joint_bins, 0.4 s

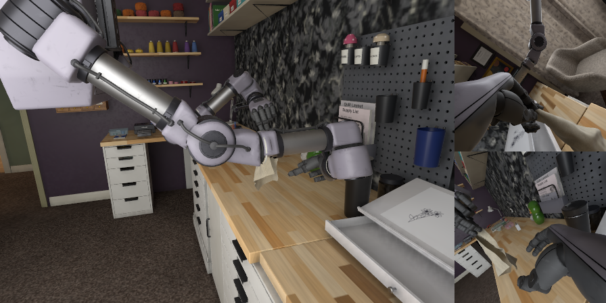R joints 46 1 47 68 -89 -15, 593 -50 222, -54 70 -47, 79 61 0, 50, tips 15 14 125, 23 79 125, 5 80 126, -11 40 66, -27 38 60. L joints 32 3 97 73 -107 -74, 537 81 314, 19 -47 -86, 29 87 -41, 0, tips 14 -40 125, 21 -51 125, 5 -50 126, -12 -41 59, -27 -39 54. Torso joints 592. Base. Camera 231 -769 495, 19 95 -26, 98 -21 -4

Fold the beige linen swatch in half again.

128 128 128 128 128 128 133 128 128 128 128 128 128 128 128 128 128 128 128 128 128 128 128 128 128 128 128 128 0 128 128 128 128 128 128 128 128 128 128 128 128 128 128 128 128 128 128 128
